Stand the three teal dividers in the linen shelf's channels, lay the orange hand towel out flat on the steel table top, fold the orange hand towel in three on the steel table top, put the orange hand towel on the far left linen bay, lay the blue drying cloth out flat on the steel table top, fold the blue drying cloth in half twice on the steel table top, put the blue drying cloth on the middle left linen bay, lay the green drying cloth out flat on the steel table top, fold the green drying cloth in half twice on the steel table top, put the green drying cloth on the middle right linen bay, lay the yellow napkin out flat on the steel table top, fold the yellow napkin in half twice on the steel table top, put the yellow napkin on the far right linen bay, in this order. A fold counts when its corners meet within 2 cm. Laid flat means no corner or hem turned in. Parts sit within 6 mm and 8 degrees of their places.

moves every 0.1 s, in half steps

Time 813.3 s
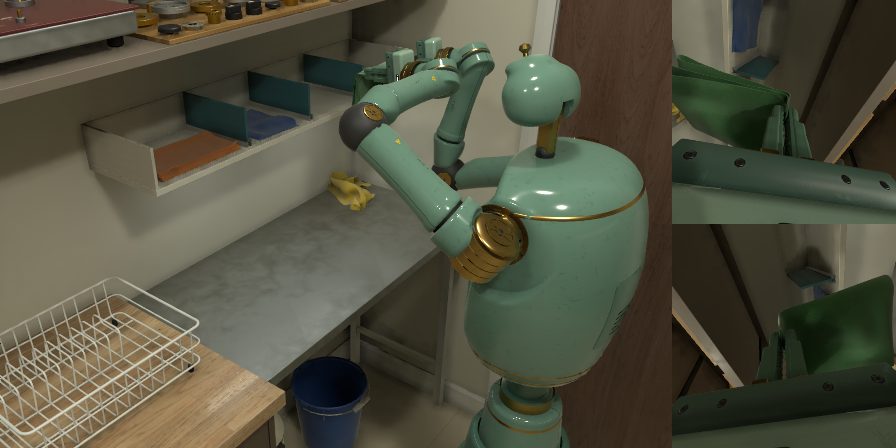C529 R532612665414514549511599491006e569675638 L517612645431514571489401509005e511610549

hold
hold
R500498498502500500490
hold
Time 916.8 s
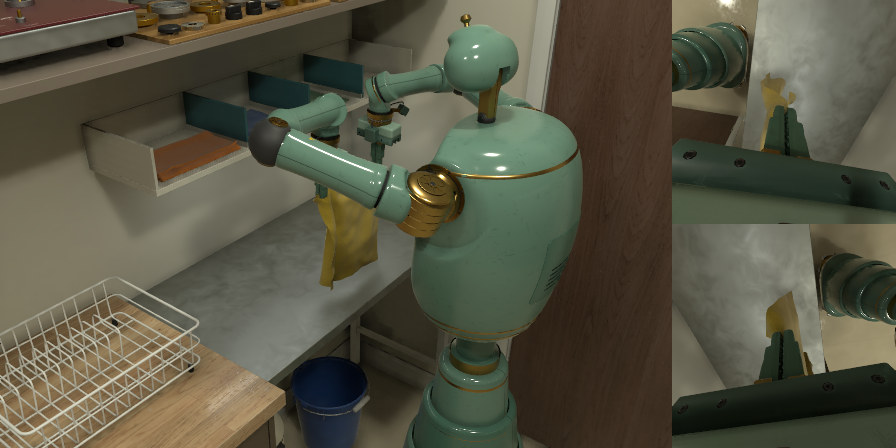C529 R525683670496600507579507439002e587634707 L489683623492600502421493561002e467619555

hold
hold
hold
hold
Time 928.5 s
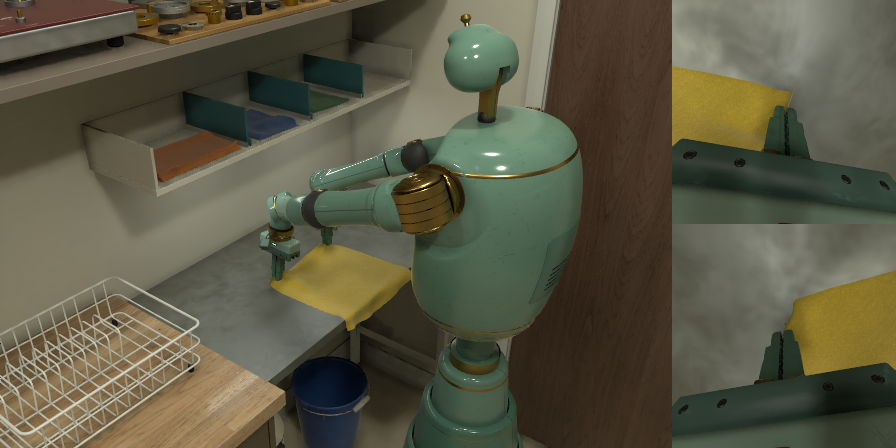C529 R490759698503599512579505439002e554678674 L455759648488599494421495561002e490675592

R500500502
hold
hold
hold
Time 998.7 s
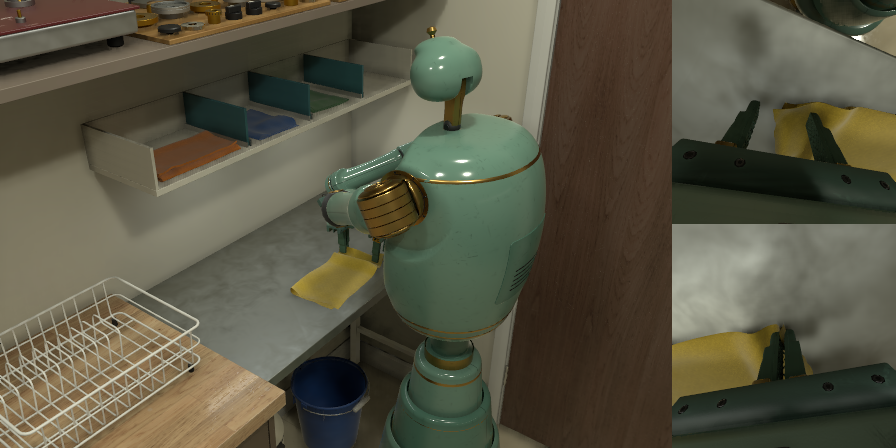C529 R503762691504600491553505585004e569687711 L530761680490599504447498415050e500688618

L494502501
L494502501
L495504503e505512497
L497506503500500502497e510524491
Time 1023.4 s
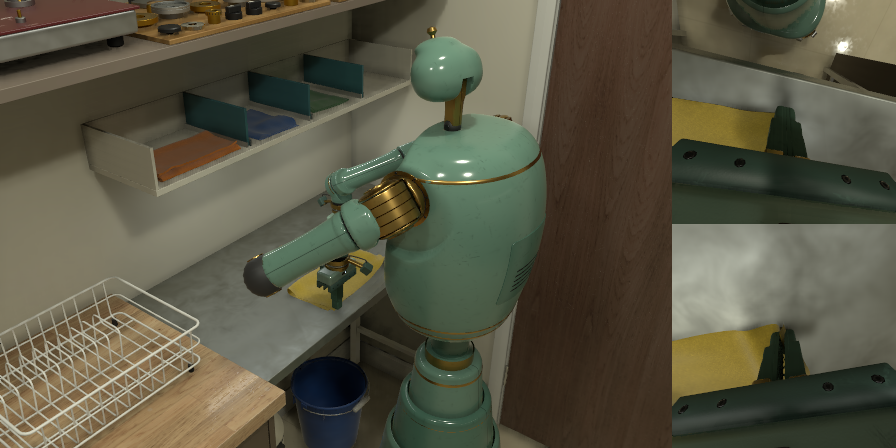C529 R504762691505600493553503585004e569687711 L498761617500600501439500421012e459697557

L497480503500500500521
L495480505
L495482505500500500507
L495486505
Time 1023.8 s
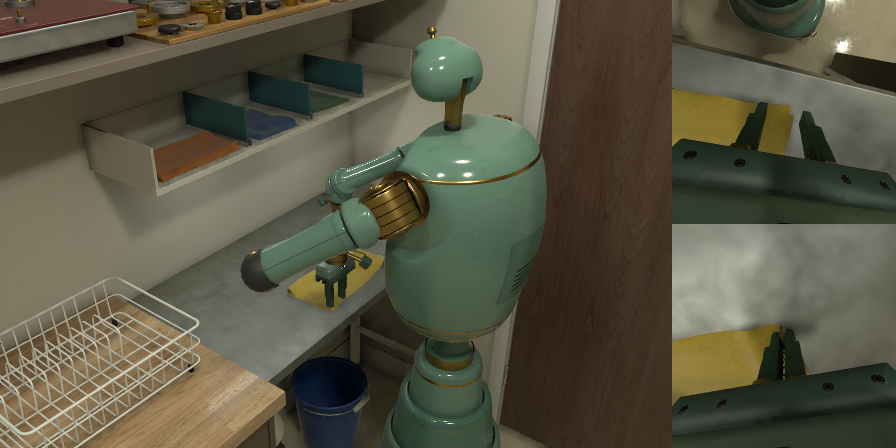C529 R504762691505600493553503585004e569687711 L497758618500600501439500421040e457694558

L495490505
hold
hold
hold
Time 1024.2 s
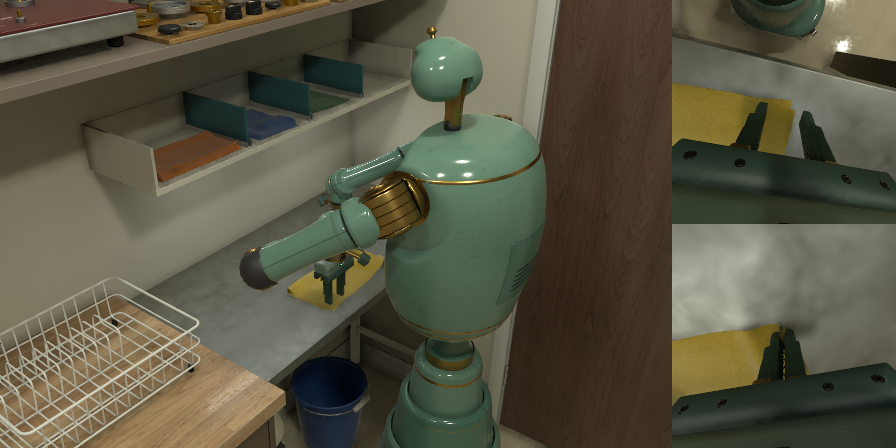C529 R504762691505600493553503585004e569687711 L496756619500600501439500421040e457693558

L502498501500514500504
L501500504500530500500
L501500506500536500500
L501500506500538500500
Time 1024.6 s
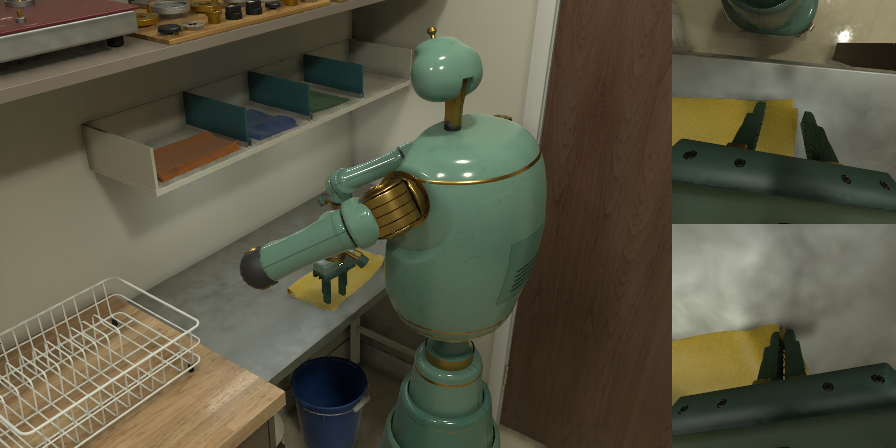C529 R504762691505600493553503585004e569687711 L496756620500600501426500433044e457693559

L503500505500536500500e503506505
L503500505500536500500e505506505
L503500505500536500500e503504505
L504502507500536498505
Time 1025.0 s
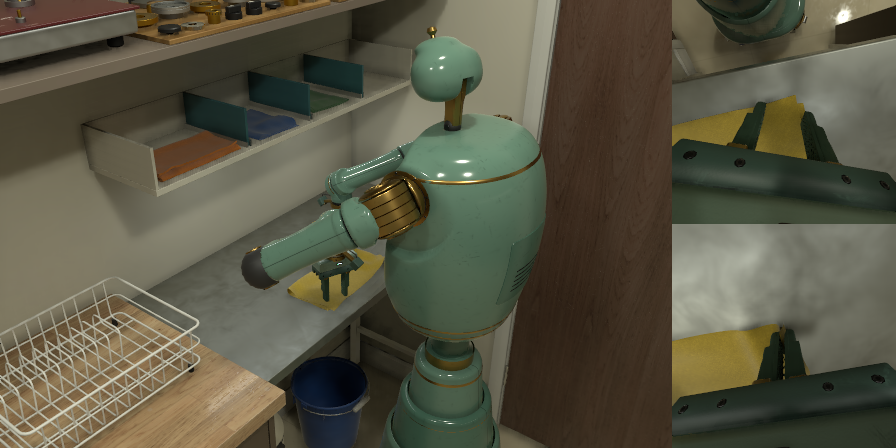C529 R504762691505600493553503585004e569687711 L497756621500600501410500456044e457694560

L504502507500536498500
L502500508500536500503
L503500505500536500500
L503500505500536500504
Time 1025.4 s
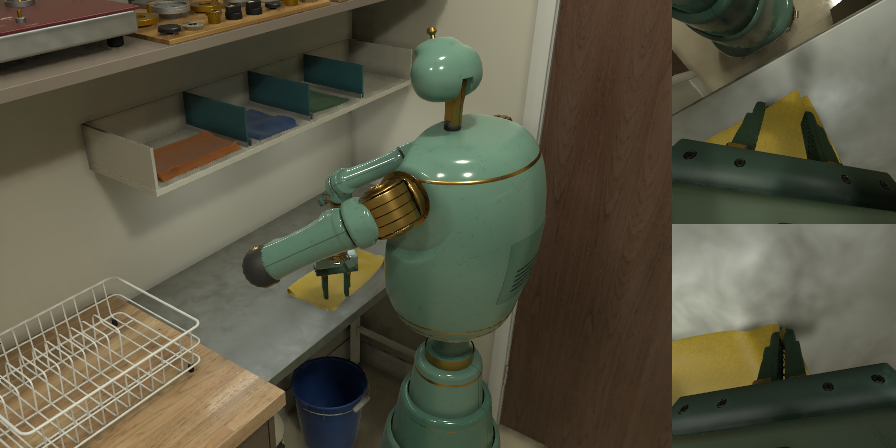C529 R504762691505600493553503585004e569687711 L497757623501600500402501483047e458694562

L503500505500536500500
L501502506500536500500
L501504506500536500500
L501504506500536500500
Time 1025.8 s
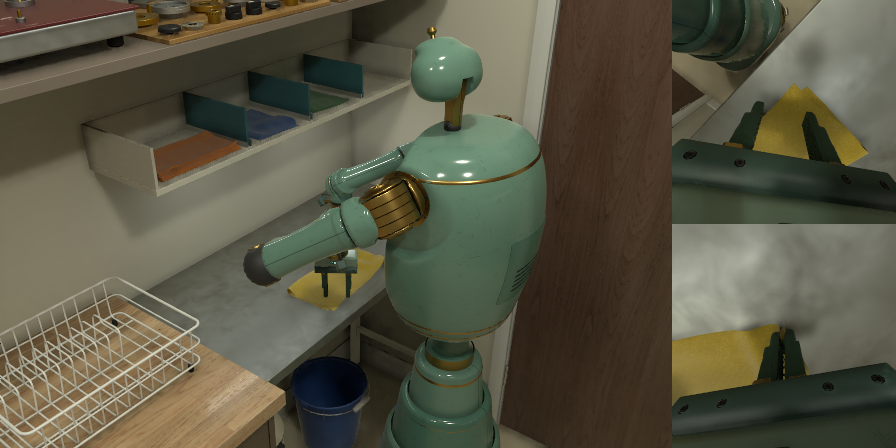C529 R504762691505600493553503585004e569687711 L498757624501600499400501507048e458695564

L504504507500536500500
L504506509500536500500
L502506510502536500500
L502508508502536500500
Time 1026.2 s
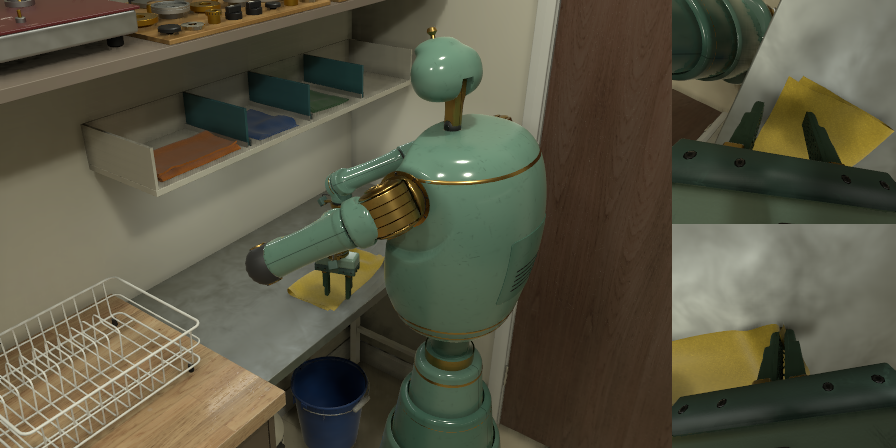C529 R504762691505600493553503585004e569687711 L498759626501600499407502537048e459695565

L504508507500536500500
L504508507500532500500
L503504505500520500500
hold
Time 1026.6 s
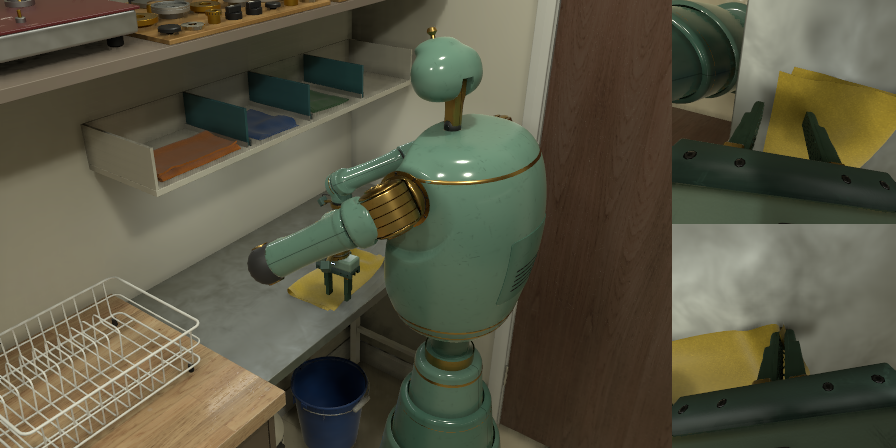C529 R504762691505600493553503585004e569687711 L499760627501600499418502557048e460696567

hold
hold
L500502500
L500504500500500500503
L500508500
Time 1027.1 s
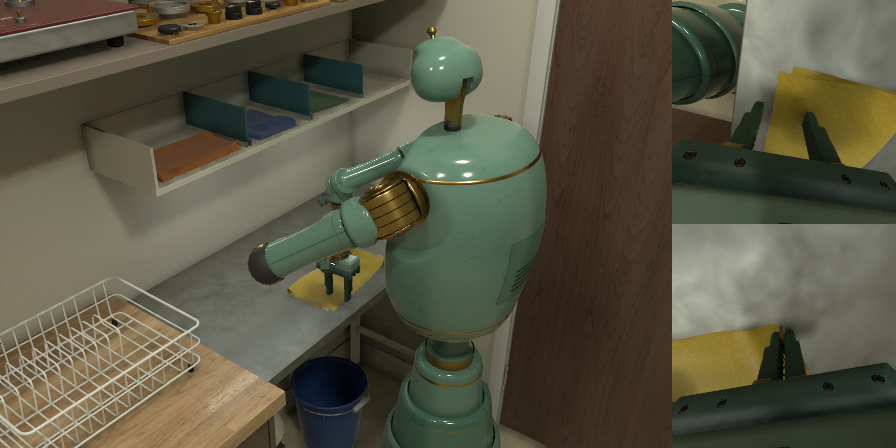C529 R504762691505600493553503585004e569687711 L499761627501600499418502557048e460696567

L500510500500500500495
L500510500
L498508500
L500508500
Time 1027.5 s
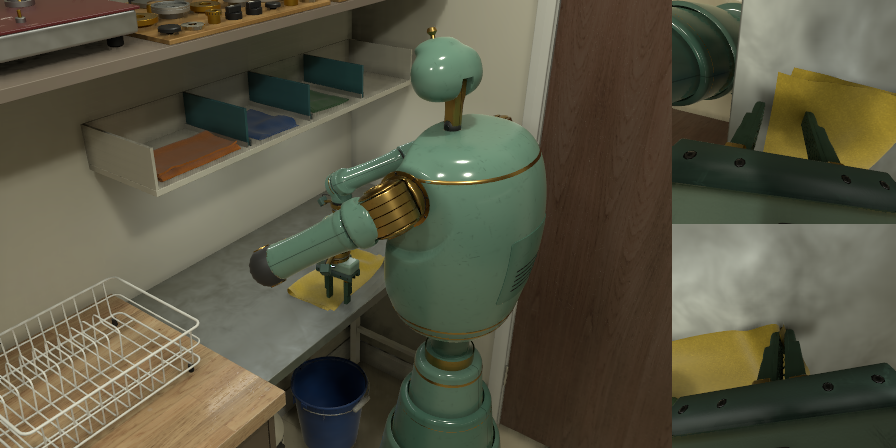C529 R504762691505600493553503585004e569687711 L499763628501600499418502557046e461697567

L502506500
hold
hold
L498500500500500500496
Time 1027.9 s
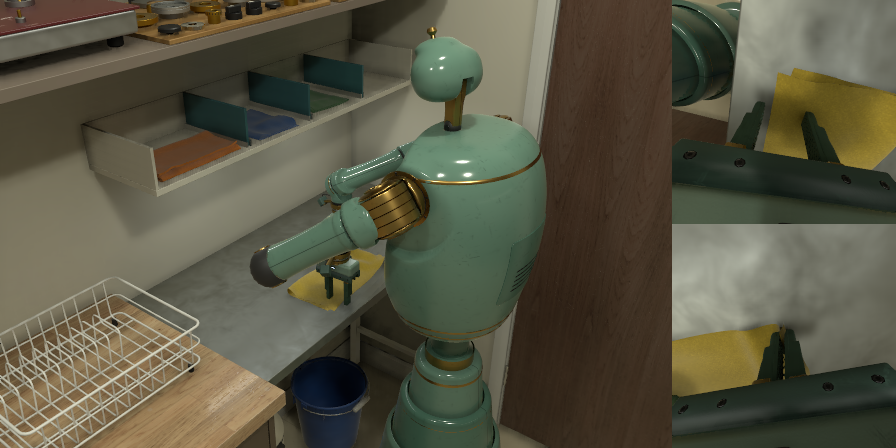C529 R504762691505600493553503585004e569687711 L499764628501600499418502557046e461698567

L498500500500500498492
L496500501
L497498503500500500494
L497500503
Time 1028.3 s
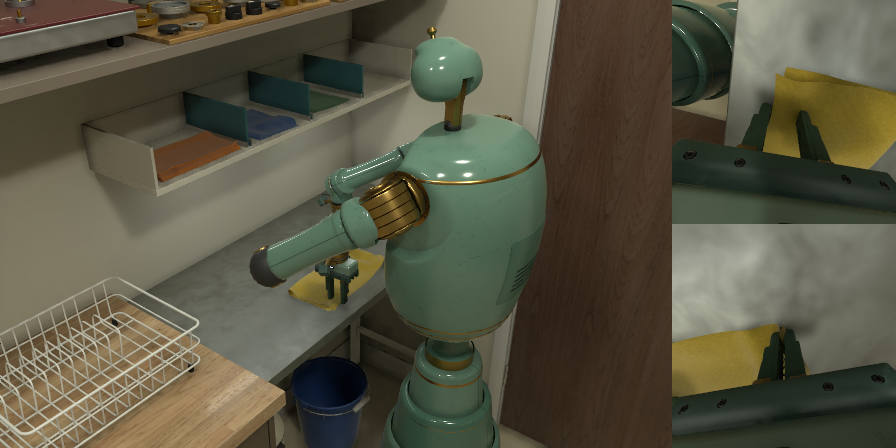C529 R504762691505600493553503585004e569687711 L498764628502600499418502557032e461698567

L497500503500500500497
L497500503500500498500
L497500503500500498495
L497498503
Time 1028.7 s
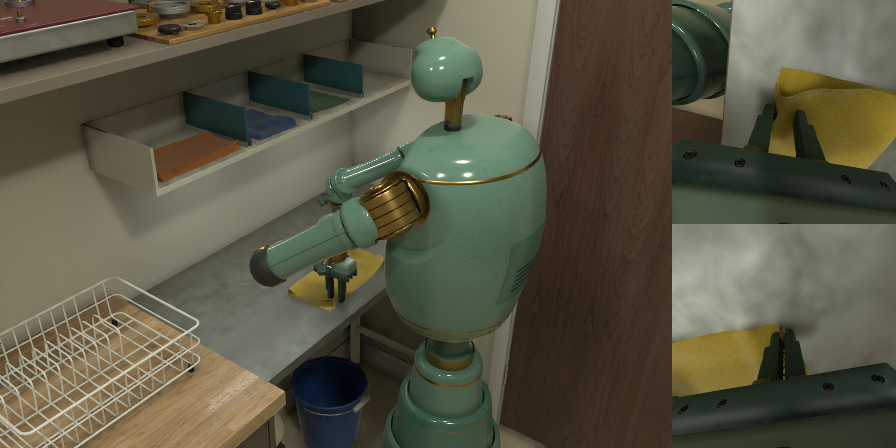C529 R504762691505600493553503585004e569687711 L497764629503600499418503557024e461697567

L496498501
L496500501
hold
hold
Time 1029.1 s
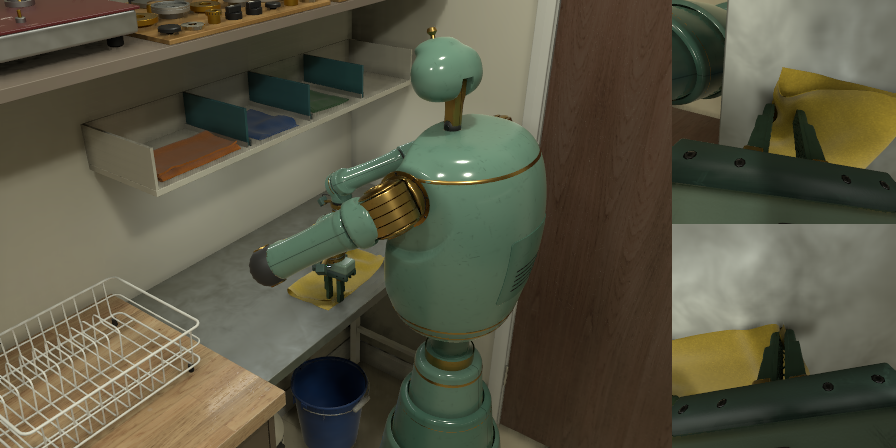C529 R504762691505600493553503585004e569687711 L496764629503600499418503557024e461697567

L502500500500500500504
hold
hold
L500498500500500500497
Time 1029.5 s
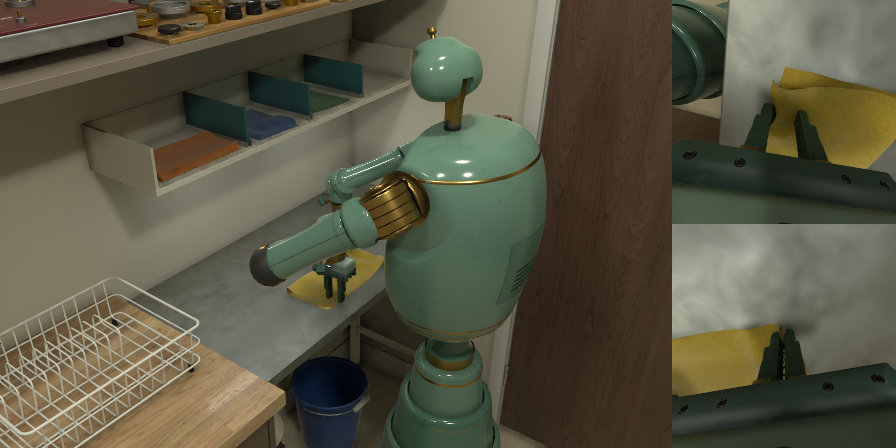C529 R504762691505600493553503585004e569687711 L497764629503600499418503557028e461697567

hold
L500500500500500500493
L498500500
L497500503498500499496
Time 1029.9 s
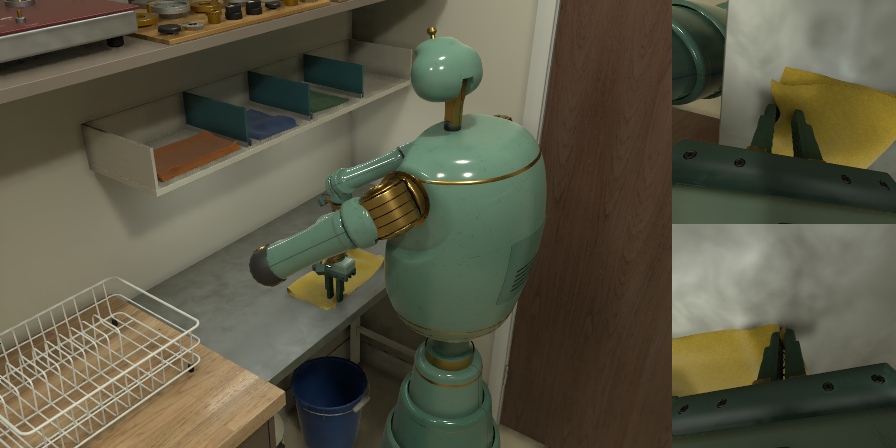C529 R504762691505600493553503585004e569687711 L496764629503600498418503557020e461697567

L495500503
L497500503500500498494
L497500503
L497500503500500500497
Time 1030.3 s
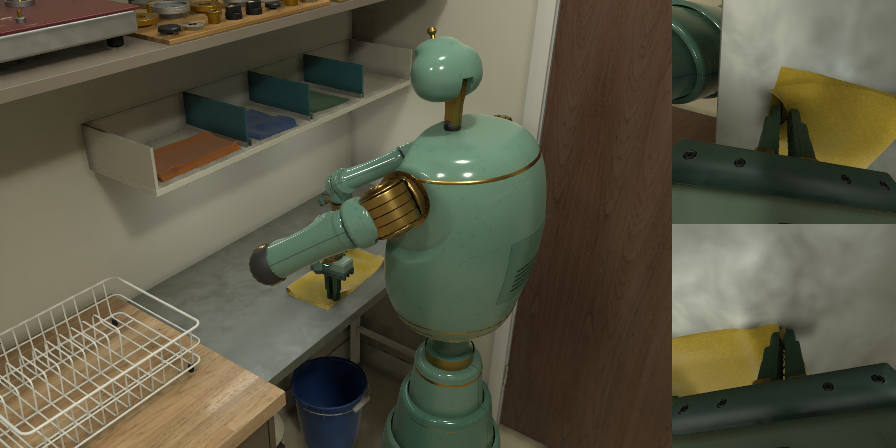C529 R504762691505600493553503585004e569687711 L495764630504600498418505557010e461697568

L495500503
L497500503500500500495
L496500501
L498498500
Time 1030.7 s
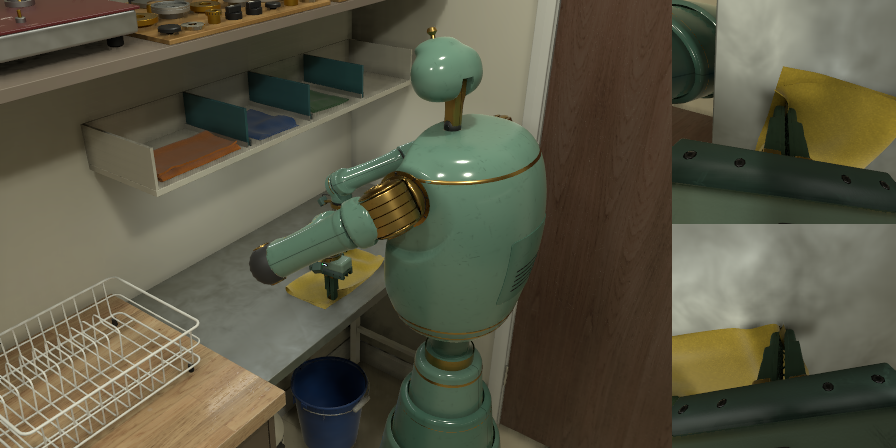C529 R504762691505600493553503585004e569687711 L494764631504600497418505557002e461697568

hold
hold
hold
L502496500
L502492500500502502500
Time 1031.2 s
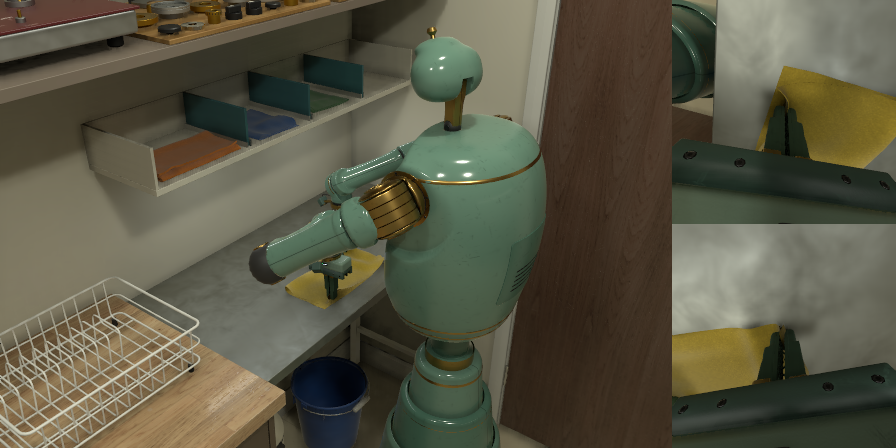C529 R504762691505600493553503585004e569687711 L494763631504600497418505557002e460697568

L502488500503502505500
L501486498506502507500
L499484496506502507500e498500492
L499480496504502507500
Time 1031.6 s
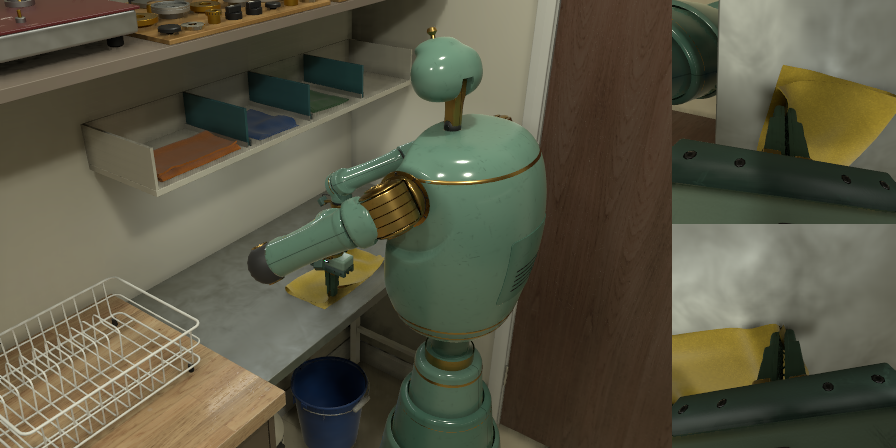C529 R504762691505600493553503585004e569687711 L494760630499600501419499558002e460696567

L499480496504502507500
L499480496506502507500
L500482498506502507500
L500484498504502507500
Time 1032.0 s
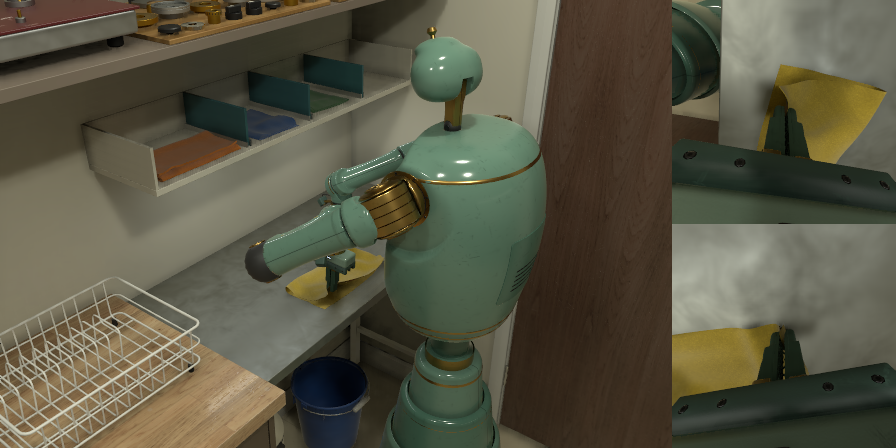C529 R504762691505600493553503585004e569687711 L494756630494600505420492559002e459694566

L498486500
L498490500503500503500
hold
hold
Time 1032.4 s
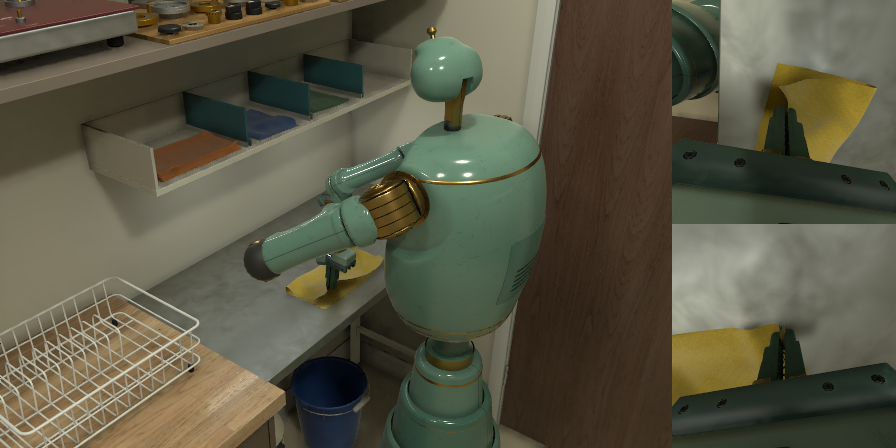C529 R504762691505600493553503585004e569687711 L494754630492599507420489560002e458693566

hold
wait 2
L500496500500500502500
L498490500
L496486501503502503500
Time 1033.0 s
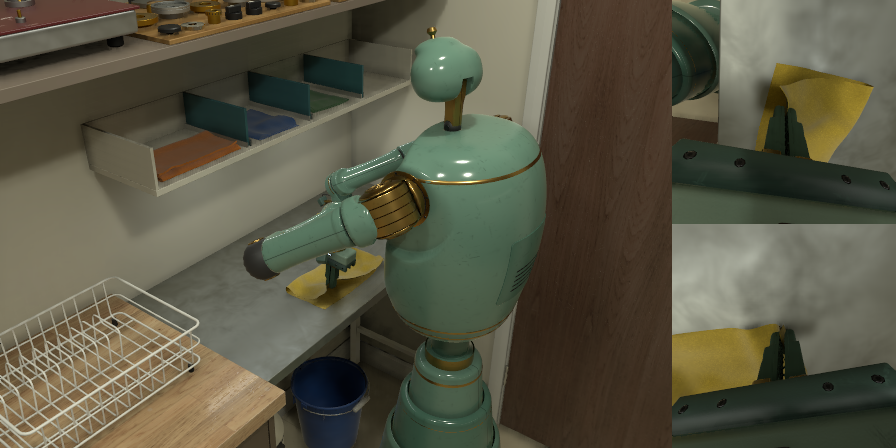C529 R504762691505600493553503585004e569687711 L493753630491599507421488560002e458693567

L493484504503502505500
L491486504503502505500
L491486504505502505500
L489490505506502509500
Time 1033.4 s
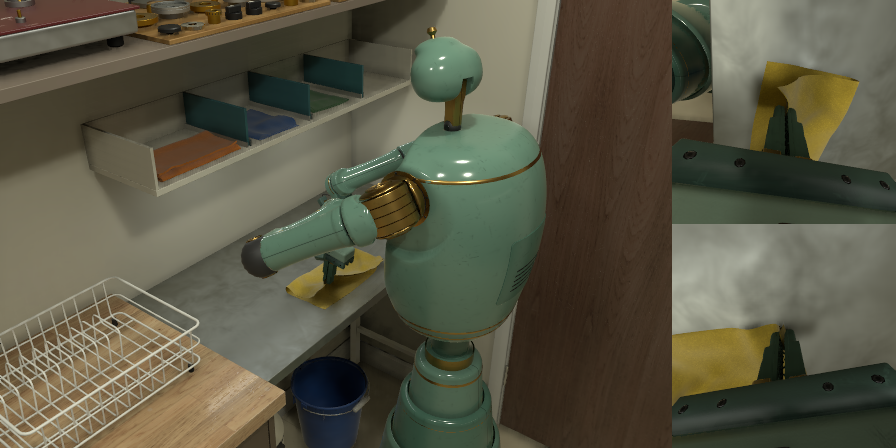C529 R504762691505600493553503585004e569687711 L491750631487599511422483560002e457691566

L486492503507502511500
L488496503506502509500
L490498502506502507500
hold
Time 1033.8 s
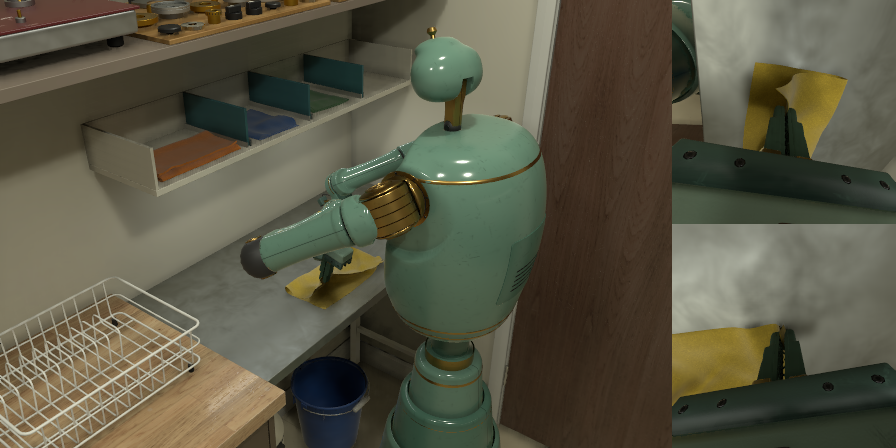C529 R504762691505600493553503585004e569687711 L489749632481597515424476561002e456691565

hold
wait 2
L502502500502502501500
L502506500503502503500
L501512498505500505500
